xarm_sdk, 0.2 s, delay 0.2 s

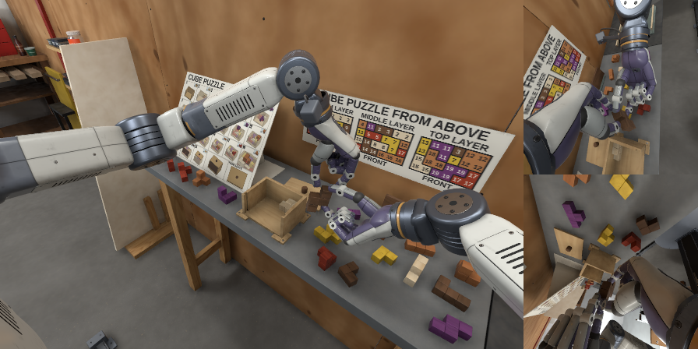R 597 -69 157, 13 99 7, -14 8 -99, 23, tips 15 20 125, 15 70 126, 6 44 66, -10 42 58, -22 41 53. L 607 -52 188, -13 8 -99, -60 79 14, 14, tips 15 -26 124, 15 -67 126, 6 -44 74, -10 -40 66, -21 -39 60. Camera 198 -224 516, 62 53 -59, 65 -76 0
right.set_servo_cartesian([597.2, -69.3, 156.8, -86.2, 8.5, -6.8])
right.set_gripper_position(200)
right.move_thumb(14.9, 19.8, 124.6)
right.move_index(14.9, 70.3, 125.9)
right.move_middle(6.4, 44.4, 65.6)
right.move_ring(-10.4, 41.9, 57.9)
right.move_little(-21.7, 40.7, 52.6)
left.set_servo_cartesian([607.1, -52.4, 188.3, 171.8, -3.1, -142.6])
left.set_gripper_position(123)
left.move_thumb(14.9, -26.4, 124.4)
left.move_index(15.3, -66.8, 125.8)
left.move_middle(6.1, -43.7, 74.4)
left.move_ring(-9.7, -40.3, 66.2)
left.move_little(-21.1, -39.1, 59.7)

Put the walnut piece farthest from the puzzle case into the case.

right.set_servo_cartesian([597.1, -69.6, 156.9, -86.1, 8.4, -6.7])
right.set_gripper_position(64)
right.move_thumb(15.8, 27.6, 123.5)
right.move_index(15.8, 62.7, 124.5)
right.move_middle(6.5, 44.5, 65.6)
right.move_ring(-10.5, 42.1, 57.6)
right.move_little(-21.1, 39.9, 53.2)
left.set_servo_cartesian([606.5, -52.1, 182.1, 171.7, -3.1, -142.5])
left.set_gripper_position(35)
left.move_thumb(14.9, -31.4, 124.4)
left.move_index(15.3, -59.4, 125.8)
left.move_middle(6.0, -43.7, 73.9)
left.move_ring(-9.7, -40.4, 66.4)
left.move_little(-20.8, -39.2, 59.9)
